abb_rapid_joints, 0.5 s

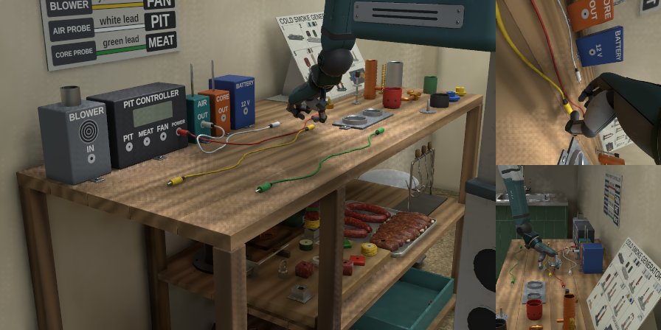R joints 16 74 93 -37 -45, 641 -182 826, 20 -50 -84, 95 32 4, 14, tips 17 26 106, 17 68 108, 7 43 74. Torso joints 803. Base. Camera -511 832 1192, 78 -55 -30, -58 -81 -2
MoveAbsJ [16.2,74.4,92.6,-36.6,-45.3], vmax, fine, tool0;
g_MoveTo 14.0;
Set_thumb [17.4,26.3,106.4];
Set_index [17.2,67.5,107.7];
Set_middle [6.6,43.1,74.0];
Set_torso [803.3];
Set_base [0.0,0.0,0.0];

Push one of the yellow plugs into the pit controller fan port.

MoveAbsJ [16.4,79.0,88.4,-37.1,-45.5], vmax, fine, tool0;
g_MoveTo 14.1;
Set_thumb [17.4,26.2,106.4];
Set_index [16.6,67.9,107.8];
Set_middle [6.6,43.1,74.1];
